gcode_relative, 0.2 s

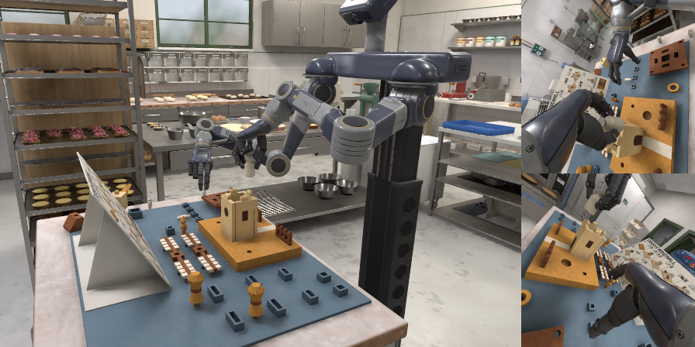R 521 -233 1022, 13 28 -95, 40 86 31, 96, tips 15 -12 123, 23 106 124, 6 106 125, -10 40 66, -21 39 60. L 445 -45 1137, 14 15 -98, -71 70 0, 24, tips 15 -26 124, 24 -65 125, 6 -67 126, -10 -43 56, -22 -41 51. Base. Camera 954 981 1448, -45 -85 -28, -88 47 1

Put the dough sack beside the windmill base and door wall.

T1 G91 G1 X0.0 Y-0.7 Z-0.1
T2 G91 G1 X5.4 Y-30.0 Z-20.6 A0.0 B0.0 C0.0 S9.5
T2 M100 (thumb) 0.1 -3.1 -0.6
T2 M100 (index) 0.0 1.0 -0.1
